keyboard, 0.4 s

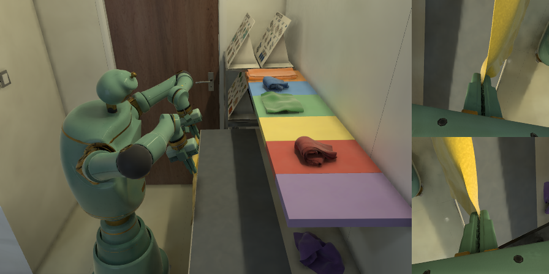R -72 671 948, 35 94 -1, 94 -35 -3, 2. L -64 670 1213, 34 94 -1, -94 34 3, 2. Base. Camera 1767, -2 49 87, 100 3 0

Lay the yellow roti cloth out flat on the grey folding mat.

B 44 1 0.0
